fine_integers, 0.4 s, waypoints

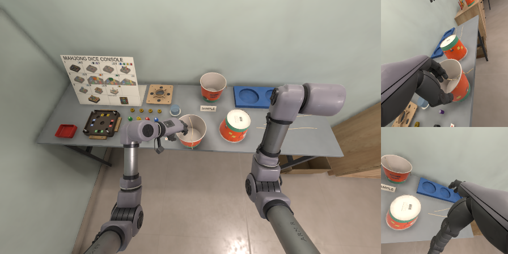R 539 -330 1136, 1 0 -100, 90 -44 0, 96, tips 15 -37 107, 29 132 104, 5 133 105, -19 133 102, -45 125 81. L 509 55 970, 8 -11 -99, -57 81 -13, 38, tips 15 -21 124, 23 -73 125, 5 -74 125, -13 -74 122, -34 -75 109. Base. Head 0 62. Camera 224 0 1596, 47 0 -88, 0 -100 0
53933,-33011,113627,26626,16649,110,9600,1542,-3661,10736,2904,13226,10431,500,13328,10505,-1898,13328,10179,-4501,12521,8147,50893,5525,96963,-9410,29498,-1923,3785,1508,-2077,12415,2287,-7346,12512,500,-7377,12511,-1318,-7388,12169,-3386,-7468,10938,0,0,0,15,10831

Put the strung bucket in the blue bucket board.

53965,-32980,113598,26587,16735,41,9600,1577,-3720,10679,2892,13194,10497,500,13325,10488,-1896,13344,10168,-4483,12519,8094,51402,5068,91497,-9409,29496,-1921,3824,1492,-2047,12418,2280,-7364,12509,500,-7410,12522,-1326,-7281,12169,-3367,-7363,10938,-3,19,2,18,10832
